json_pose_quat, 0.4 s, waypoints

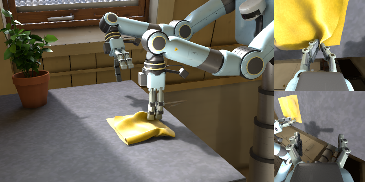R 630 -56 87, -6 57 -82, 8 -81 -58, 104. L 606 216 15, 5 0 -100, -9 -100 0, 3. Camera 909 1121 380, -26 -92 -28, -96 28 -5
{"right": {"position": [0.630, -0.056, 0.087], "rotation": [0.302, -0.952, -0.048, 0.019], "gripper": 0.104}, "left": {"position": [0.606, 0.216, 0.015], "rotation": [0.001, 0.999, -0.045, 0.023], "gripper": 0.003}}

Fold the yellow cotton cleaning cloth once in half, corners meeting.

{"right": {"rotation": [0.301, -0.952, -0.048, 0.019]}, "left": {"position": [0.607, 0.221, 0.023], "rotation": [0.049, 0.997, -0.043, 0.027], "gripper": 0.000}}
